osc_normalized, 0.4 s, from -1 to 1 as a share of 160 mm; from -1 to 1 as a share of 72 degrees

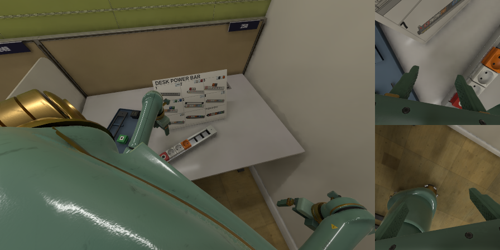R 358 -311 801, 0 0 -100, 0 -100 0, 110. L 310 371 852, 0 -1 -100, -5 -100 1, 66. Base. Head 37 56. Camera 103 43 1424, 45 34 -83, 61 -80 0

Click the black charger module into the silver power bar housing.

[0.000, 0.000, 0.000, 0.000, 0.000, 0.000, -1.00, -0.097, 0.559, 0.010, -0.003, 0.003, 0.126, -0.20, 0.000, 0.000, 0.000, 0.000, 0.000]
